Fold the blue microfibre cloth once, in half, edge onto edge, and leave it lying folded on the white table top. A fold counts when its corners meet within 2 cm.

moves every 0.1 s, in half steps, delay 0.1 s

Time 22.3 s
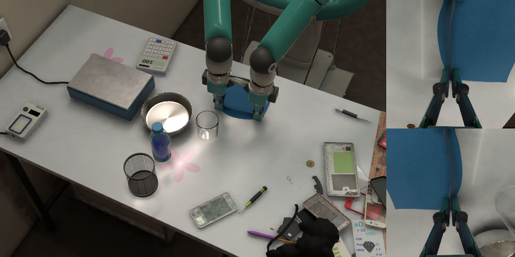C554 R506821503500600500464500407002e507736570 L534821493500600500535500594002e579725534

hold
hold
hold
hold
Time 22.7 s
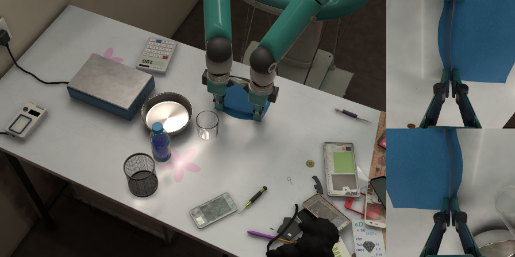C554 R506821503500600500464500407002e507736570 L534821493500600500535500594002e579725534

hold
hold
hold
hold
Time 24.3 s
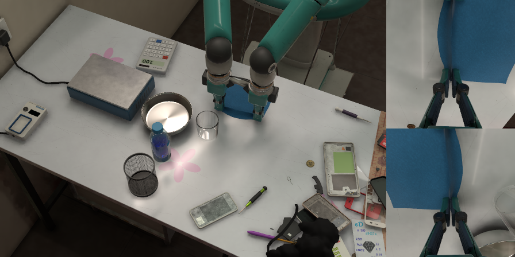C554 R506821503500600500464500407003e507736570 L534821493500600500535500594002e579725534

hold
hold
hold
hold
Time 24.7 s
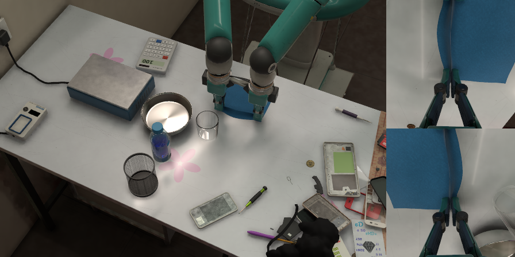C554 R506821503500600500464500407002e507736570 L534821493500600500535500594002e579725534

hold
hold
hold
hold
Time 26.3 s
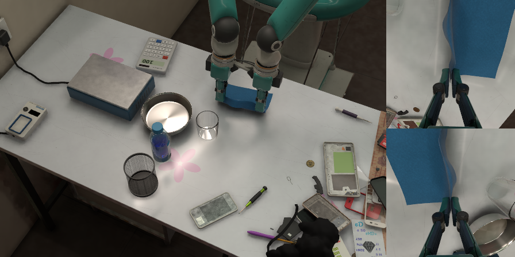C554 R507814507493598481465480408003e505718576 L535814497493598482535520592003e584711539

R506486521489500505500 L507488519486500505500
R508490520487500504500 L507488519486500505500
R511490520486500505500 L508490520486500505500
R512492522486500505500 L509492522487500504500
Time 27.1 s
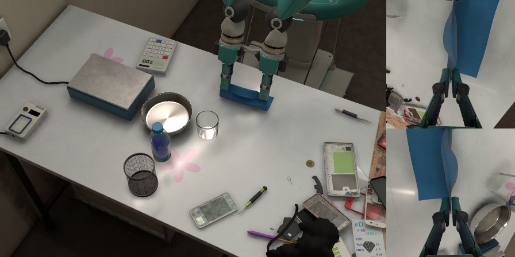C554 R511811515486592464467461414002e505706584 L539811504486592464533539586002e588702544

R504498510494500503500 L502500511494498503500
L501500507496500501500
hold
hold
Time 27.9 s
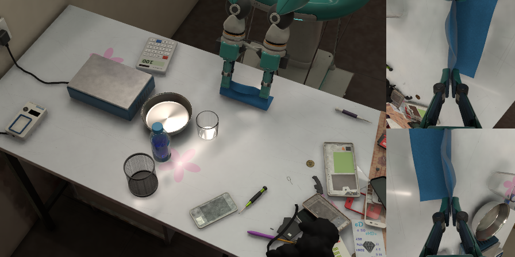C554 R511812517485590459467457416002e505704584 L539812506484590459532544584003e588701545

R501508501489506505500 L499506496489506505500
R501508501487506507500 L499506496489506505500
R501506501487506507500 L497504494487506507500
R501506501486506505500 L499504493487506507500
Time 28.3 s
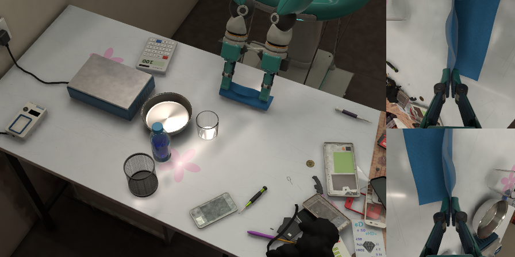C554 R511814517479586453466449421003e506705583 L539814505480586453534551579003e587703544

R503506500487506504500 L500506494489506505500
R503504500490504504500 L499504496490504504500
R503502500494502503500
L497498500496502501500
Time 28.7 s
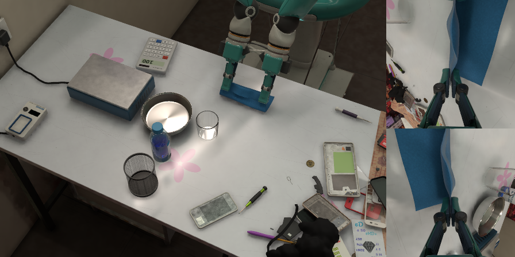C554 R512816517475581447465442427003e507707582 L538816504475582448535558574002e587705542

R500496500
L500496500500500500500
hold
hold
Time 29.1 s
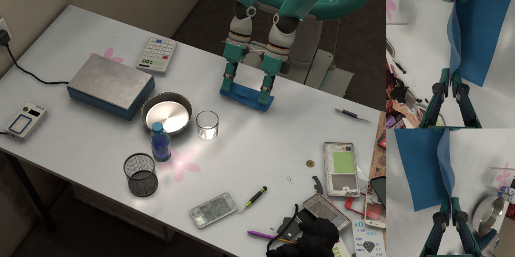C554 R512816517475581447465441427002e508708581 L538816504475581447535559573003e587705542

R499496499500500500516 L499496499500500500515
R497494497 L499494496
R499492496 L500492494
R499492496 L500492494
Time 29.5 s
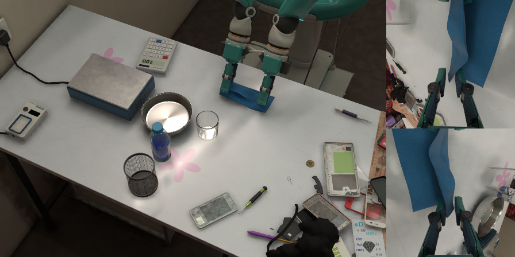C554 R511816516475581447465441427020e508708581 L538815503475581447535559573021e587705542

hold
hold
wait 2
R501492504500500500524 L501492504500500500524
R503490506 L504488507
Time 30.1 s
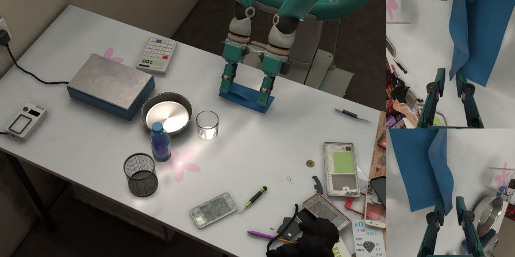C554 R511815515475581447465441427020e507708581 L538815502475581447535559573020e587705542

R507486513 L507484513
R511482523 L509482522
R515476527 L512478527
R516472529 L515474530
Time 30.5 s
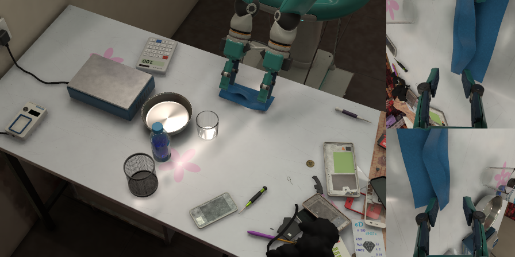C554 R512813518475581447465441427044e508705583 L539813505475581447535558573045e588702543

R515474530 L516474529
R512476527 L513476526
R509480519 L508480520
R508484512 L507484513
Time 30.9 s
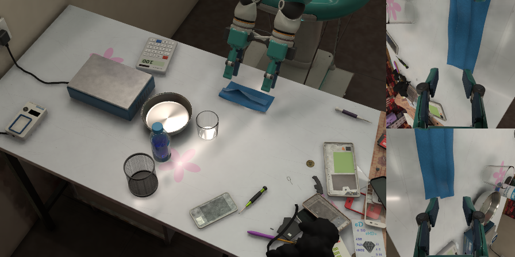C554 R515808524475581447465441427044e510700587 L542808511474581447535559573044e591697547

L504488504
hold
hold
hold
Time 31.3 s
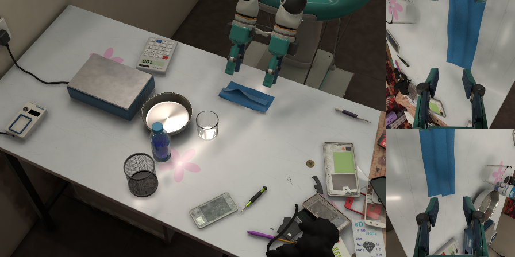C554 R516807525475581447465441427044e510698588 L543806512475581447535559573044e592695548

R500496500500500500490 L500498500501500499490
R503496497503500497500 L499498499504500499500
R503496494507500496500 L499498496507500499500
R506496492510500493500 L497496494511500498500
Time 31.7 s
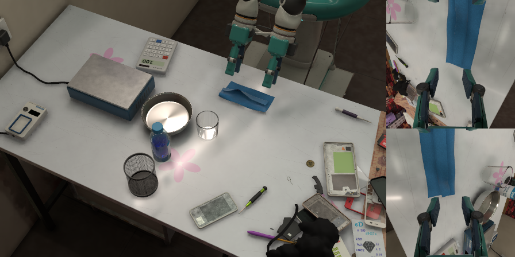C554 R516807525476582448464443426034e510698588 L543806512475582449535557575041e592696548

R509498489514498492500 L497498491517502495500
R510500488517498489500 L496500490520502492500
R507502487520498486500 L496502490521502494500
R505502487522496485500 L496504490524502494500
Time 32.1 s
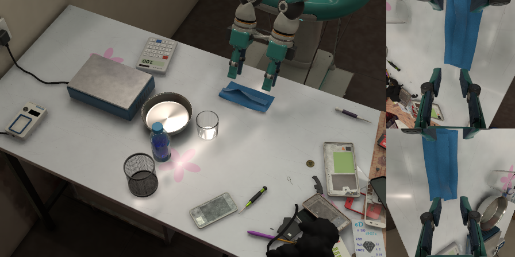C554 R518807522482589458461454420034e510698588 L542807510479589460538546581034e593696548

R503504489522496485500 L497506491526502492500
R505506490522496485500 L496508493526504492500
R503510492523496484500 L497508494526504492500
R504512493523498484500 L496510496529502492500
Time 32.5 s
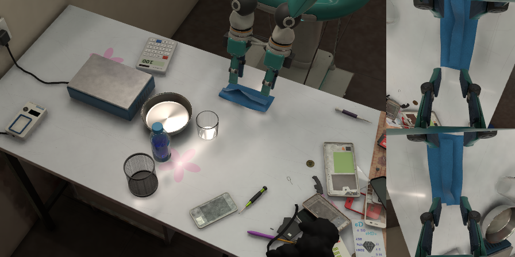C554 R519809520493596472459472413034e508702586 L541809508483596477541528587034e593698545

R504514496525496482500 L497512497529502492500
R502512496525496482500 L496514498529504492500
R502512496522496485500 L497514500526504492500
R503514497517498489500 L499516499520502495500
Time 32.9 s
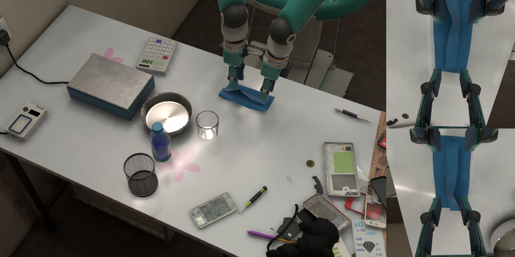C554 R519812518506599489459493409034e506709581 L540812507488599497544507590034e591705541

R500516500510498493500 L501516499511500498500
R500516503 L501514501504500499500
R501514501 L501512504
R503510500 L500508503
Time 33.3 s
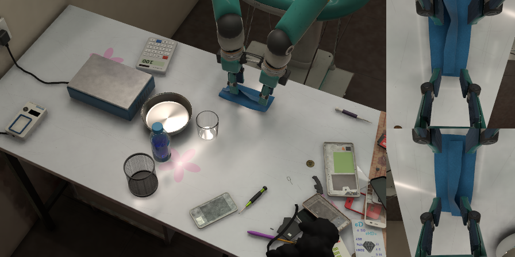C554 R519816518510599496460500408034e505715578 L540816507491599505544500590034e588710538

R501506499 L500504500
R499502499 L501502499
hold
hold
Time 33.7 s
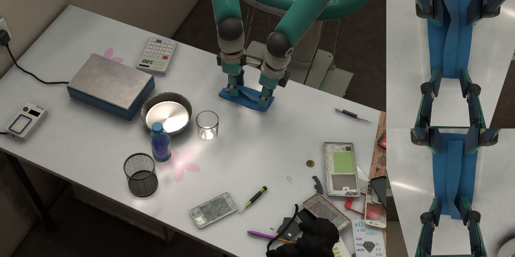C554 R519818517510599496460500408034e505716577 L540818506490599505544500590034e588712537

hold
hold
hold
R500496503
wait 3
R501496501500500500480
R501498501
R504500504
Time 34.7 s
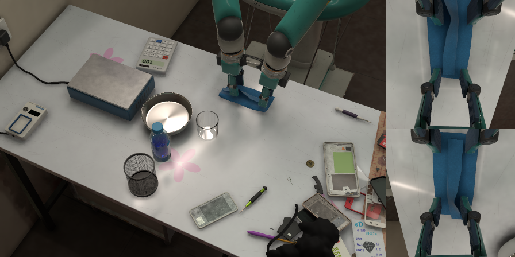C554 R519818518510599496460500408033e505716577 L540818506490599505544500590034e588712537

R505500506
R504496507
R503494506
R503494506
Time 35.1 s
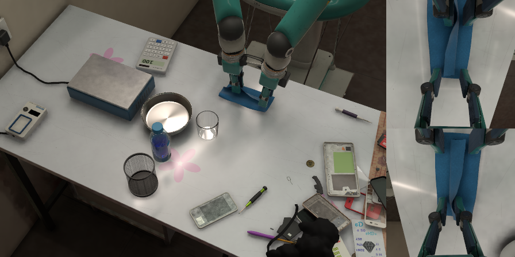C554 R520819519510599496460500408014e505716577 L540818506490599505544500590034e588712537

R505496506
hold
hold
hold
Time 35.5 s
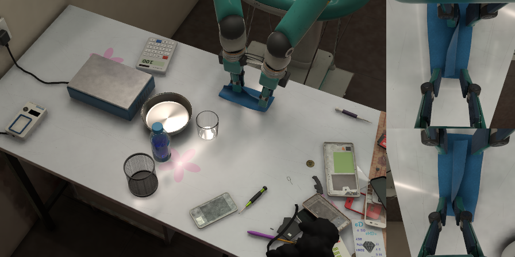C554 R520818519510599496460500408014e506715577 L540818506490599505544500590034e588712537

R500496503500500500486 L498498504
L496500507
L496500507
L497500506
R501496501
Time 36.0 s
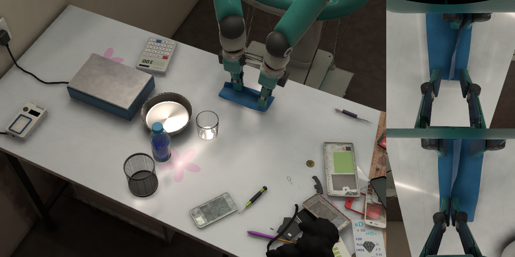C554 R520818520510599496460500408002e505715577 L540818507491599505544500590034e587712537

L500498503
hold
hold
L501496501
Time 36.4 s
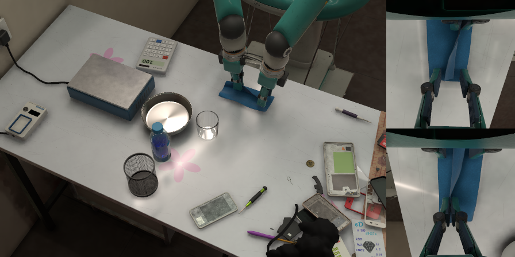C554 R520818520510599496460500408001e505715577 L539819508490599505544500590034e587712537

hold
hold
L503496503500500500480
L504494504
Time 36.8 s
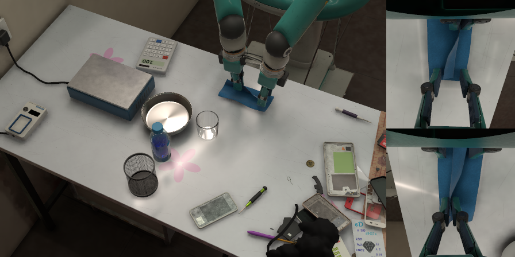C554 R520818520510599496460500408004e505715578 L539819508490599505544500590034e587712537

L503494506
L504494507
L504494507
L503494506
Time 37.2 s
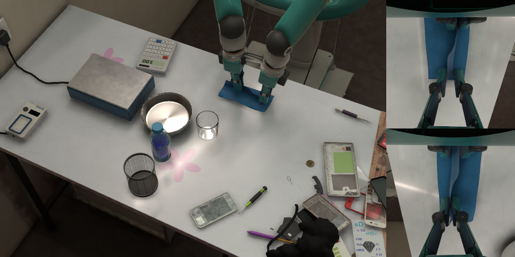C554 R520818520510599496460500408003e505715578 L540819509491599505544500590014e588711537

L501496504
L503498503
hold
L501498501
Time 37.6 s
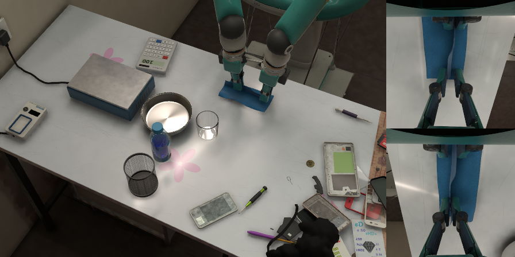C554 R520818520510599496460500408001e505715577 L541819509491599505544500590014e588711538

hold
hold
hold
hold
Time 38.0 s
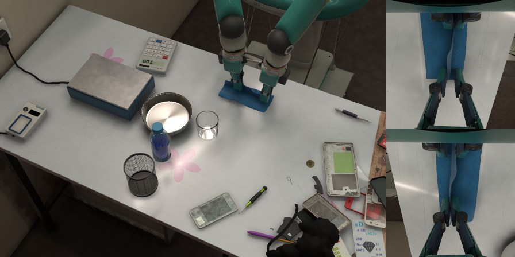C554 R520818520510599496460500408005e505715577 L541819509491599505544500590014e588711537

hold
hold
hold
hold
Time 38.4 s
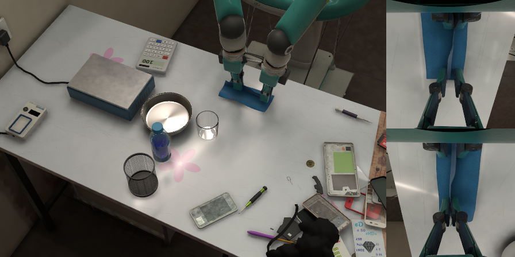C554 R520818520510599496460500408001e505715578 L541819509491599505544500590014e588711537

hold
hold
hold
hold
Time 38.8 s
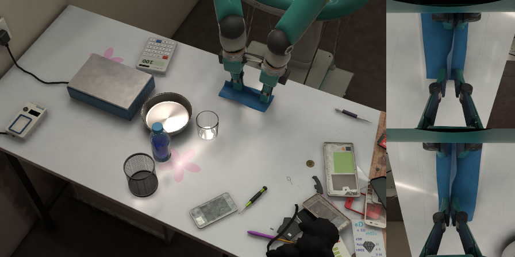C554 R520818520510599496460500408005e505715578 L541819509491599505544500590014e588711537

hold
hold
hold
hold
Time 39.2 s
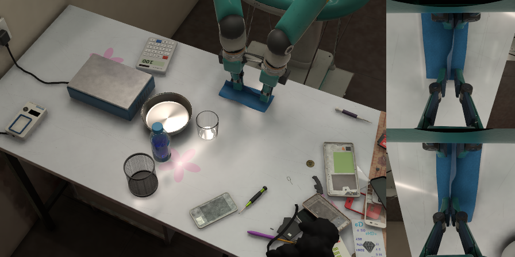C554 R520818520510599496460500408002e505715577 L541819509491599505544500590014e588711537

hold
hold
hold
hold
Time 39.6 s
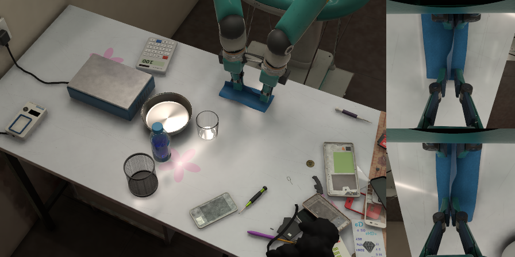C554 R520818520510599496460500408004e505715577 L541819509491599505544500590014e588711537

hold
hold
hold
hold
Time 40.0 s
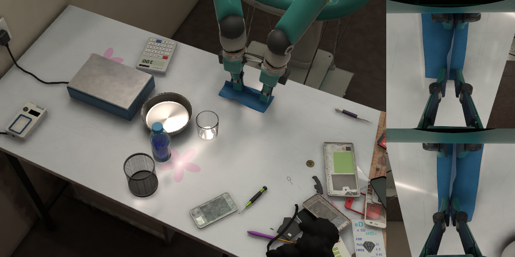C554 R520818520510599496460500408000e505715577 L541819509491599505544500590014e588711537

hold
hold
hold
hold
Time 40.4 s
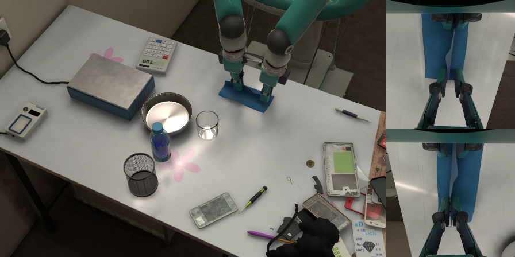C554 R520818520510599496460500408003e505715578 L541819509491599505544500590014e588711537

hold
hold
hold
hold
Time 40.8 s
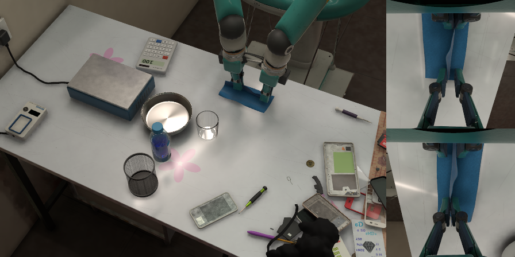C554 R520818520510599496460500408005e505715577 L541819509491599505544500590014e588711537

hold
hold
hold
hold
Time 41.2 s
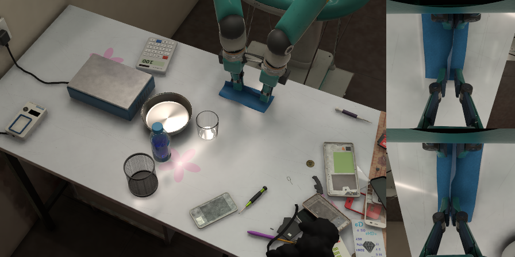C554 R520818520510599496460500408000e505715577 L541819509491599505544500590014e588711537

hold
hold
hold
L501496501500500500486
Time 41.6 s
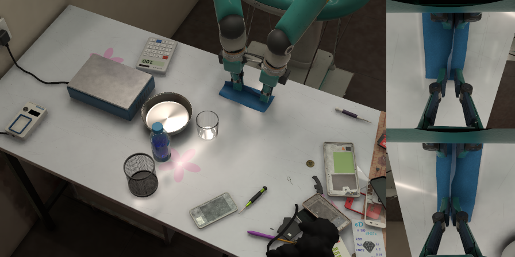C554 R520818520510599496460500408003e505715578 L541819509491599505544500590014e588711537

hold
hold
hold
hold
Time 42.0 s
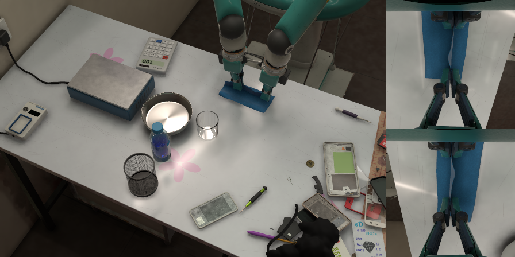C554 R520818520510599496460500408005e505715577 L541819509491599505544500590003e588711537

hold
hold
hold
hold
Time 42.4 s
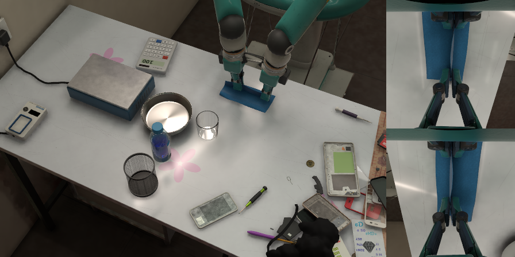C554 R520818520510599496460500408000e505715577 L541819509491599505544500590003e588711537

hold
hold
hold
hold
